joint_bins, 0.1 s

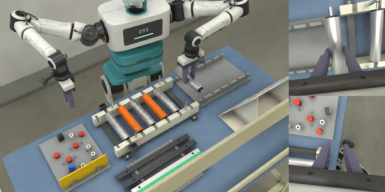R joints 44 119 -41 132 -70 81 -78, 250 -430 159, 0 0 -100, -99 -16 0, 39. L joints 112 46 -106 131 -78 82 -90, 327 165 124, 0 1 -100, 16 -99 -1, 39. Torso joints 380. Base. Camera 1283 -492 1248, -62 27 -74, 42 91 -2

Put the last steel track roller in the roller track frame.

128 128 127 128 127 127 128 77 123 112 128 120 125 124 135 60 129 128 128 128
